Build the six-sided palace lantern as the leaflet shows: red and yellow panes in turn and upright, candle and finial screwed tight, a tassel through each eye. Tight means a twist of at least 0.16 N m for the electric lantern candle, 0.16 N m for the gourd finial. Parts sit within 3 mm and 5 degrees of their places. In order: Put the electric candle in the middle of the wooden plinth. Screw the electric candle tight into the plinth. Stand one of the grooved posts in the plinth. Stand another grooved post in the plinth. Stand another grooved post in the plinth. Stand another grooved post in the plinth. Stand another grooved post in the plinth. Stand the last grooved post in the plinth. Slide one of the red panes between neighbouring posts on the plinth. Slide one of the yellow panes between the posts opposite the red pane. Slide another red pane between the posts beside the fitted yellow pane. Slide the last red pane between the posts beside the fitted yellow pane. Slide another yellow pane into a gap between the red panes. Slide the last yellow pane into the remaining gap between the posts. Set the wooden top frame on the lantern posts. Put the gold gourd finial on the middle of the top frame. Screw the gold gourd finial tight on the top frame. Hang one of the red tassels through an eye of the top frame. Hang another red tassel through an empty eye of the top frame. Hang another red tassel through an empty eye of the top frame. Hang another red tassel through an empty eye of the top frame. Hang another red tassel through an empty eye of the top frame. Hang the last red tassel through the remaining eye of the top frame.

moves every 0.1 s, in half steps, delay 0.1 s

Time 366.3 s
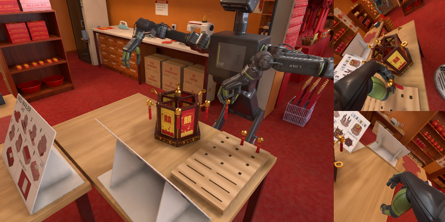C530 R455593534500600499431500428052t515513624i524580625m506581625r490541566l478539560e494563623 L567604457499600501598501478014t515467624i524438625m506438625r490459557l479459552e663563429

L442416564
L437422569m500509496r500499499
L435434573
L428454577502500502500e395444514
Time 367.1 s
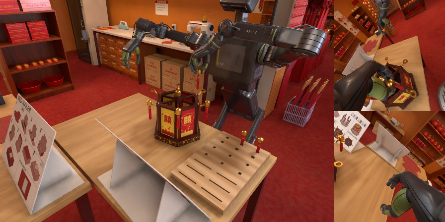C530 R455593534500600499431499428052t515513624i524580625m506581625r490541566l478539560e494563623 L538584488499600501597502477014t515467624i524438625m506438625r490458556l478459551e625542433

L422500584502500502500e396480553
L430500576e410486552
L443500562502500502500e430490545
L463504542
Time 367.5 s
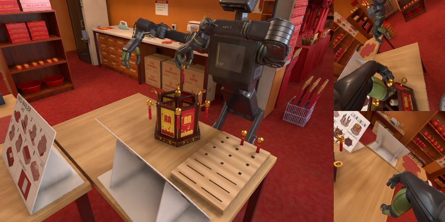C530 R454593534500600499431499428052t515513624i524580625m506581625r490541566l478539560e494563623 L520585507499600503597502477014t515467624i524438625m506438625r490458556l478459551e599537446

L484510519
L496506507
L502500500502500502500
hold
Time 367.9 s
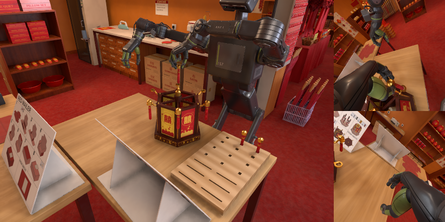C530 R455593534500600499431499428052t515513624i524580625m506581625r490541566l478539560e494563623 L518586509498600503597503477014t515467624i524438625m506438625r490458556l478459551e596537448

hold
hold
L502502502
L502504502498498502500
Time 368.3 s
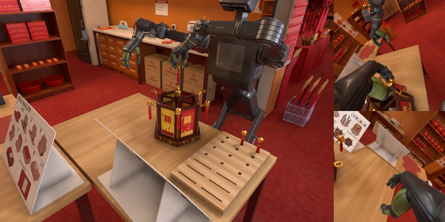C530 R455593534500600499431499428052t515513624i524580625m506581625r490541566l478539560e494563623 L517586509498600503597503477014t515467624i524438625m506438625r490458556l478459551e596537448

L502506500
L504506501
L504508499t500482494i497511496r500499500
L504508499
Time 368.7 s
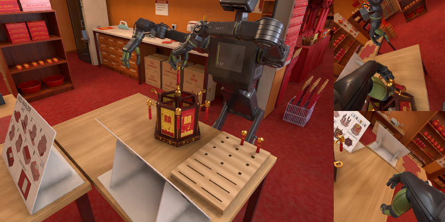C530 R455593534500600499431499428052t515513624i524580625m506581625r490541566l478539560e494563623 L517588510497600502598503478014t515467624i524438625m506438625r490458556l478459551e596537448

L502508498
L502506500
L504504501
L504500501
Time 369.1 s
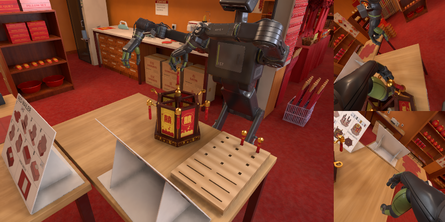C530 R455593534500600499431499428052t515513624i524580625m506581625r490541566l478539560e494563623 L517590509497600502598503478014t515468624i523438625m506438625r490457556l478459551e595538448

hold
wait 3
L504496501
hold
hold
